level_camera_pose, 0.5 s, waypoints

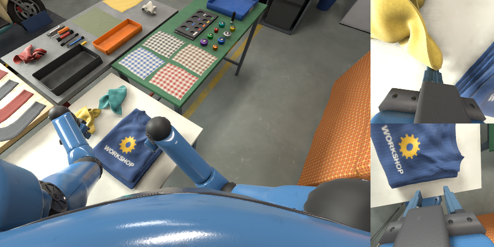R -119 669 262, -18 97 17, 58 -4 81, 56. L -528 829 369, -1 100 1, 94 1 -34, 4. Base. Head 0 62. Camera 1666, 0 88 47, 100 0 0
R470667316482597517558496581056 L368707342499600501594501466004 B500500500 E500500

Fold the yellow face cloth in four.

R470667316483597516558497581056 L368698343500600500594500465000 E500498
